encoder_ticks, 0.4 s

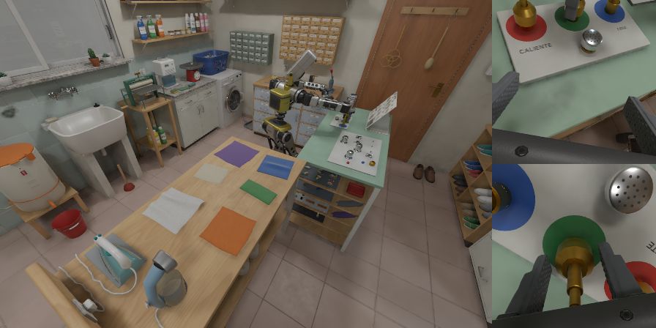R joints 79 54 -80 79 -97 90 -139, 507 -351 899, 0 0 -100, 28 96 0, 51. L joints 84 5 -92 56 -49 54 116, 519 -142 952, -11 -77 -63, -99 14 0, 110. Torso joints 390. Base. Camera -1332 -1322 1797, 44 64 -63, 83 -56 1
2946,2665,1139,2951,950,3070,462,51,3002,2105,1006,2682,1487,2667,3365,110,390,0,0,2048

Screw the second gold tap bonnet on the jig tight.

2946,2665,1139,2950,950,3070,458,47,3002,2105,1006,2682,1487,2667,3365,110,390,0,0,2048
